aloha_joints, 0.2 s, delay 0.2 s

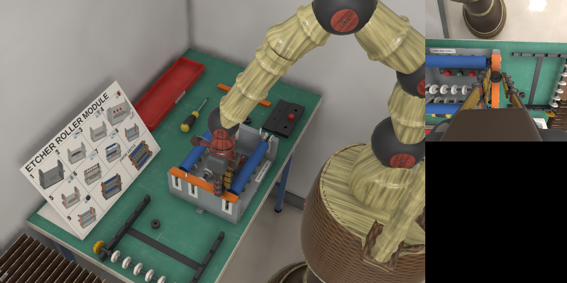R joints -19 4 42 108 0 25 -164, 432 144 140, 0 0 -100, -6 100 0, 27. Torso joints 361. Base. Camera 95 818 1232, 31 -57 -76, -88 -48 0
[-0.340, 0.073, 0.731, 1.892, 0.008, 0.439, -2.870, 0.20, 0.361, 0.000, 0.000, 0.000]

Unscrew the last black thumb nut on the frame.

[-0.341, 0.075, 0.733, 1.892, 0.006, 0.437, -2.867, 0.32, 0.361, 0.000, 0.000, 0.000]
